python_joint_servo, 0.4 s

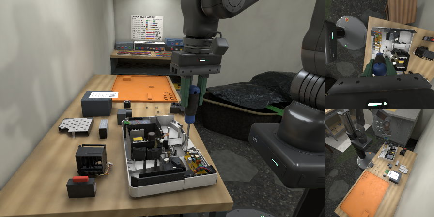R joints -19 21 98 0 61 -91, 458 66 197, -1 0 -100, 94 33 -1, 32. Torso joints 490. Camera 566 523 379, -7 -91 -41, -100 6 5
arm.servo_j([-0.325, 0.369, 1.709, 0.002, 1.069, -1.586])
arm.gripper.move(0.032)
torso.move(0.490)

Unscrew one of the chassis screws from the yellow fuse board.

arm.servo_j([-0.327, 0.368, 1.718, -0.001, 1.055, -2.462])
arm.gripper.move(0.022)
